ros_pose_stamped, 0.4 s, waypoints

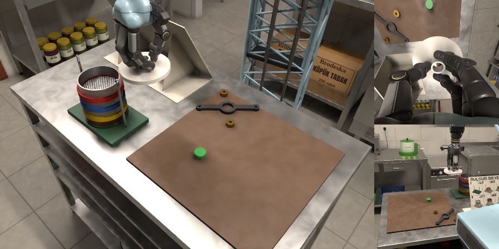R 788 -91 267, 0 0 -100, 95 -31 0, 29, tips 0 -24 175, 30 2 175, 0 28 179, -30 1 175. Base. Camera 1326 393 718, -60 -40 -69, -55 84 -1
pose: {position: {x: 0.7879, y: -0.0913, z: 0.2672}, orientation: {x: -0.811, y: -0.586, z: 0.000, w: 0.001}}
gripper: {position: 0.0288}
thumb: {thumb_x: 0.0000, thumb_y: -0.0236, thumb_z: 0.1750}
index: {index_x: 0.0303, index_y: 0.0016, index_z: 0.1753}
middle: {middle_x: 0.0000, middle_y: 0.0285, middle_z: 0.1787}
ring: {ring_x: -0.0303, ring_y: 0.0015, ring_z: 0.1752}
base: {forward: 0.0000, left: 0.0000, turn_left: 0.000}

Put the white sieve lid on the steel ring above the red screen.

pose: {position: {x: 0.8162, y: -0.2393, z: 0.2583}, orientation: {x: -0.819, y: -0.574, z: 0.000, w: 0.000}}
gripper: {position: 0.0141}
thumb: {thumb_x: 0.0000, thumb_y: -0.0154, thumb_z: 0.1725}
index: {index_x: 0.0303, index_y: 0.0018, index_z: 0.1753}
middle: {middle_x: 0.0000, middle_y: 0.0148, middle_z: 0.1747}
ring: {ring_x: -0.0303, ring_y: 0.0018, ring_z: 0.1753}
